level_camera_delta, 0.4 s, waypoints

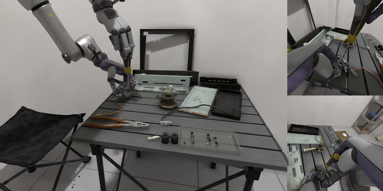R -63 140 667, 13 98 17, 51 8 -86, 14, tips 13 36 136, 24 69 138, 5 63 137, -11 28 71. L -82 297 710, 19 78 -60, -95 -1 -31, 30, tips 18 -29 136, 24 -74 137, 5 -79 137, -11 -28 70. Camera 320, 0 40 91, 100 1 0

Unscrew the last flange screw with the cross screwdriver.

R501503500499457495486t504523492i499480493m500496498r500500500 L499505498500500500485t495481495i501505499m499516494r500500500
